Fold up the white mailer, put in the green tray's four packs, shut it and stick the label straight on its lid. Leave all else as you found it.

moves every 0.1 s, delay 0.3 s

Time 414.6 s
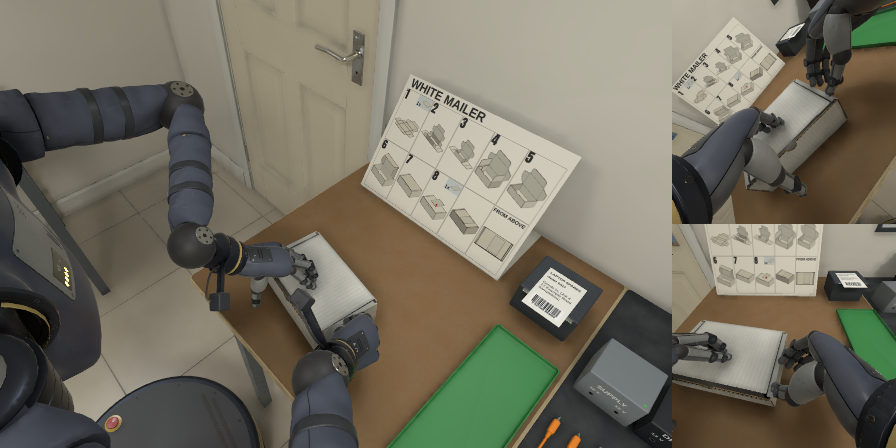C548 R502676341469582548589507546030t515524624i521569625m504569625r487570622l472572609e496603233 L476678361512599505406513467096t515510623i521397625m504393625r487396622l472397603e426618429

L501501501t500498501i500501500r500502500l500502501
L501496501t500494502m500502501
L501489501t500486503i500505502m500504501r500505500l500504502
L501479501t500475503i499510503m500505501
L500475501t501463499i499518503m500509500
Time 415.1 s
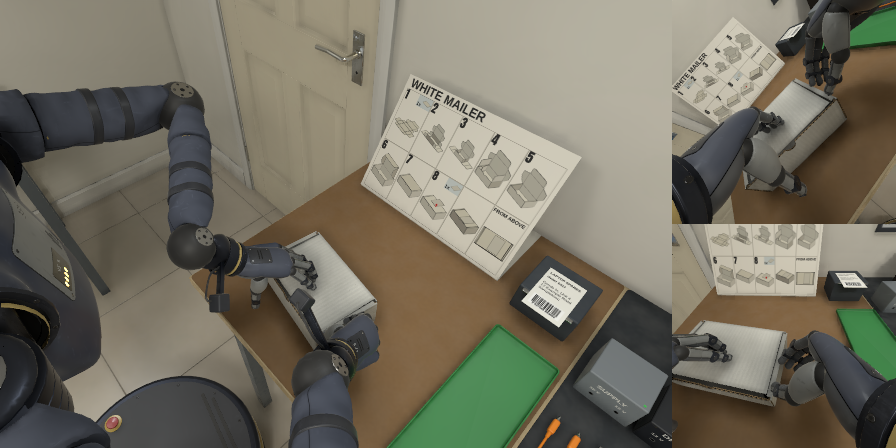C548 R502676341469582548589507546030t515524624i521569625m504569625r487570622l472572609e496603233 L476678361512599505406513468096t515510624i521398625m504395625r487397622l472398603e426618429

L500483500t500504498i500504499m500504499r500505500
Li501501497m500509499r500509500l500505502
Lt499516498i501498497m500504499r500504500
Li500500499m500505500r500504500l500506503
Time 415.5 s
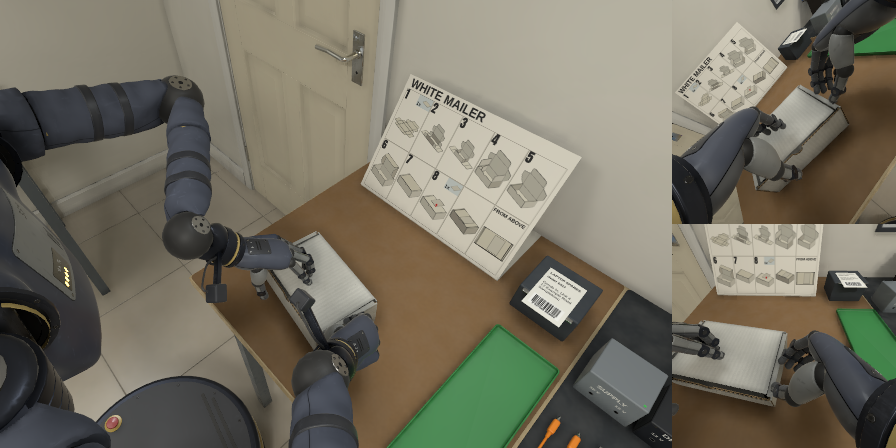C548 R502676341469582548589507546030t515524624i521569625m504569625r487570622l472572609e496603233 L476669361512599504406512467056t516479626i520412628m504403626r487401622l472401605e426614429

Lt500499500i500502500m500501500r500503500
R498506502 L501500502t501487500i500509500m500506500r500505500l500505502
R499500501 L502499507500504501500t500498500i500501500m500501500
R501492499 L502498514500509501500t500490499i500504500m500503500r500506500l500506501e487487517
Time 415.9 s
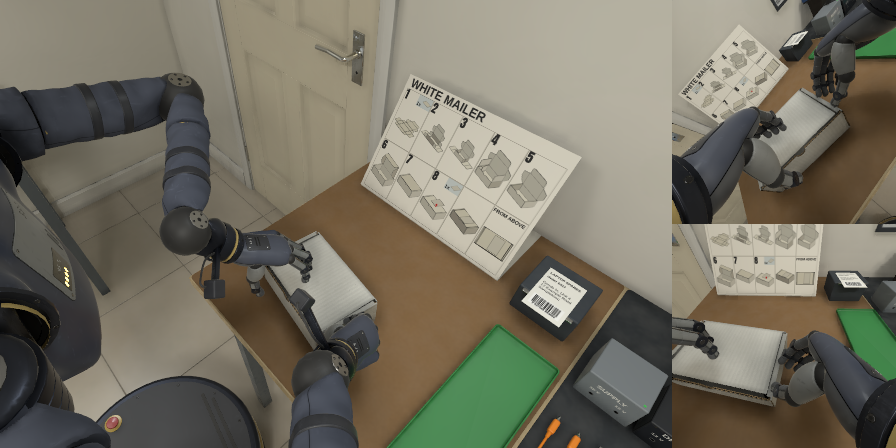C548 R502676341469582548589507546030t515524624i521569625m504569625r487570622l472572609e496603233 L476669361512599504406512468071t515495624i521410625m504408625r488408622l472406607e427614429

R508481497500501496500 L502496521500514501500t499500500m500503500r500503500e478482525
R515474494501501492500t501499500i500501500m500501500r500501500 L502495524500517501500t500497500i500505500m500509500r500505500l500505500e472480528
R525480494502501488500t502500500 L503494524500519501500t500498500i500505500m500505500r500505500l500504500
R533491495503501484500t502499500i500501500m500501500l500501500 L504495523500519501500t500497500i500505500m500505500r500505500l500504500
